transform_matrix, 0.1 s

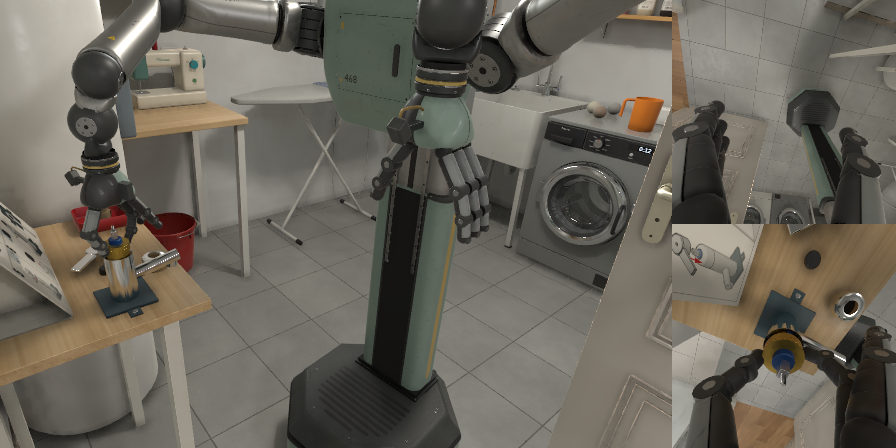R 620 -207 130, 0 0 -100, -92 -38 0, 40, tips 0 -30 144, 23 93 138, 0 27 146, -23 92 138. L 423 333 331, 0 0 -100, 0 -100 0, 126, tips 0 76 145, 23 -74 147, 0 -74 147, -23 -74 147. Base. Camera 913 622 573, -67 -60 -44, -68 73 5
right matrix: 0.384 -0.923 -0.002 0.620 -0.923 -0.384 0.003 -0.207 -0.004 0.000 -1.000 0.130; gripper: 0.040; thumb: 0.000 -0.030 0.144; index: 0.023 0.093 0.138; middle: 0.000 0.027 0.146; ring: -0.023 0.092 0.138
left matrix: 1.000 0.000 -0.002 0.423 0.000 -1.000 0.000 0.333 -0.002 0.000 -1.000 0.331; gripper: 0.126; thumb: 0.000 0.076 0.145; index: 0.023 -0.074 0.147; middle: 0.000 -0.074 0.147; ring: -0.023 -0.074 0.147
base: 0.000 0.000 0.000

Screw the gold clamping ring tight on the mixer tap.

right matrix: -0.051 -0.999 -0.001 0.620 -0.999 0.051 0.003 -0.207 -0.003 0.001 -1.000 0.130; gripper: 0.025; thumb: 0.000 -0.002 0.134; index: 0.023 0.090 0.139; middle: 0.000 -0.014 0.127; ring: -0.023 0.089 0.140
left matrix: 1.000 0.000 -0.003 0.422 0.000 -1.000 0.001 0.333 -0.003 -0.001 -1.000 0.332
